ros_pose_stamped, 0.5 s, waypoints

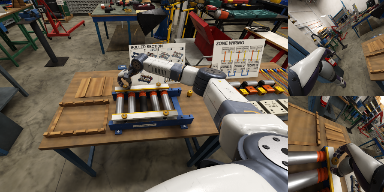R 695 -198 134, 1 0 -100, 84 54 1, 38, tips 15 20 125, 24 73 125, 6 73 125, -10 40 66, -21 39 59. L 441 396 484, 42 0 -91, -91 0 -42, 96, tips 15 12 123, 21 -106 124, 4 -106 125, -13 -107 122, -28 -104 102. Base. Camera 122 -36 656, 61 -31 -72, -45 -89 0
right_pose: {position: {x: 0.6955, y: -0.1982, z: 0.1338}, orientation: {x: 0.478, y: 0.879, z: 0.003, w: 0.002}}
right_gripper: {position: 0.0379}
right_thumb: {thumb_x: 0.0151, thumb_y: 0.0203, thumb_z: 0.1245}
right_index: {index_x: 0.0235, index_y: 0.0730, index_z: 0.1250}
right_middle: {middle_x: 0.0058, middle_y: 0.0734, middle_z: 0.1253}
right_ring: {ring_x: -0.0102, ring_y: 0.0402, ring_z: 0.0661}
right_little: {little_x: -0.0214, little_y: 0.0391, little_z: 0.0594}
left_pose: {position: {x: 0.4411, y: 0.3956, z: 0.4844}, orientation: {x: -0.690, y: 0.691, z: -0.154, w: 0.153}}
left_gripper: {position: 0.0960}
left_thumb: {thumb_x: 0.0150, thumb_y: 0.0120, thumb_z: 0.1231}
left_index: {index_x: 0.0211, index_y: -0.1057, index_z: 0.1242}
left_middle: {middle_x: 0.0040, middle_y: -0.1062, middle_z: 0.1253}
left_ring: {ring_x: -0.0126, ring_y: -0.1069, ring_z: 0.1215}
left_little: {little_x: -0.0282, little_y: -0.1044, little_z: 0.1022}
base: {forward: 0.0000, left: 0.0000, turn_left: 0.000}

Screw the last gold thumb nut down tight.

right_pose: {position: {x: 0.6863, y: -0.2049, z: 0.1331}, orientation: {x: 0.478, y: 0.879, z: -0.001, w: -0.002}}
right_gripper: {position: 0.0275}
right_thumb: {thumb_x: 0.0151, thumb_y: 0.0204, thumb_z: 0.1240}
right_index: {index_x: 0.0235, index_y: 0.0729, index_z: 0.1250}
right_middle: {middle_x: 0.0059, middle_y: 0.0729, middle_z: 0.1253}
right_ring: {ring_x: -0.0102, ring_y: 0.0402, ring_z: 0.0662}
right_little: {little_x: -0.0210, little_y: 0.0390, little_z: 0.0587}
left_pose: {position: {x: 0.4409, y: 0.3954, z: 0.4845}, orientation: {x: -0.690, y: 0.691, z: -0.153, w: 0.153}}
base: {forward: 0.0000, left: 0.0001, turn_left: 0.000}
